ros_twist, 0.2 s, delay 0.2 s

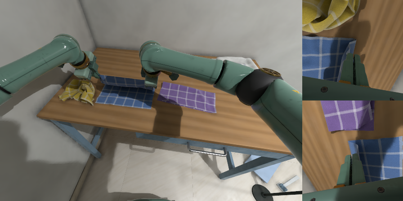R 616 -10 896, 44 -3 -90, -89 15 -44, 2. L 664 268 898, 44 -6 -89, 88 -15 45, 2. Base. Head 0 50. Camera 179 0 1285, 64 0 -77, 0 -100 0

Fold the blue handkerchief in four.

right_twist: {linear: {x: -0.073, y: 0.013, z: -0.065}, angular: {x: -0.04, y: -0.14, z: -0.01}}
right_gripper: {position: 0.000}
left_twist: {linear: {x: -0.075, y: 0.015, z: -0.069}, angular: {x: 0.02, y: -0.11, z: 0.00}}
left_gripper: {position: 0.000}
cmd_vel: {linear: {x: 0.000, y: 0.000}, angular: {z: 0.00}}
head: {pan: 0.00, tilt: 0.00}
